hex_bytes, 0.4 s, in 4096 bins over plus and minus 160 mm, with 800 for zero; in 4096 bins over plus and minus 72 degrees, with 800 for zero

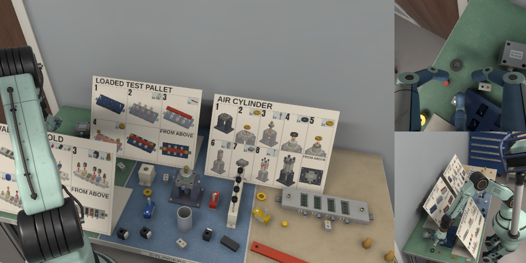R -589 914 1001, -19 89 41, 94 29 -20, 46, tips 0 -31 133, 27 15 133, -27 16 133. Base. Camera 979, 0 67 74, 100 0 0

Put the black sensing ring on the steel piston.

8217B98B878476E800ACB800800800800800800800800800800800800
